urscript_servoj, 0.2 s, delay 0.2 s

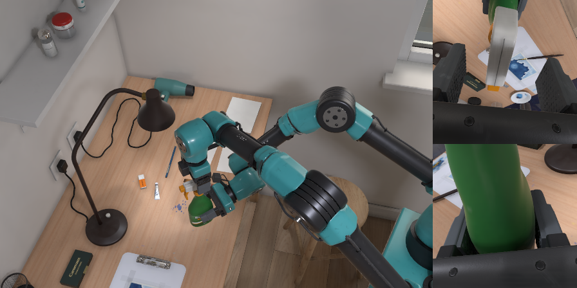R joints -15 61 84 119 38 22, 715 169 167, 53 82 -21, 84 -55 0, 51. L joints -16 40 72 -20 75 -100, 711 171 351, 0 0 -100, -84 54 0, 76. Camera 191 852 1551, 35 -53 -77, -86 -51 -3
servoj([-0.2586, 1.0684, 1.4664, 2.0780, 0.6645, 0.3873]) # right
rq_move(117) # right
servoj([-0.2830, 0.7023, 1.2564, -0.3465, 1.3019, -1.7394]) # left
rq_move(48) # left

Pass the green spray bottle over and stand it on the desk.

servoj([-0.2587, 1.0671, 1.4672, 2.0788, 0.6657, 0.3868]) # right
rq_move(134) # right
servoj([-0.2969, 0.6298, 1.2445, -0.3386, 1.3843, -1.6769]) # left
rq_move(26) # left
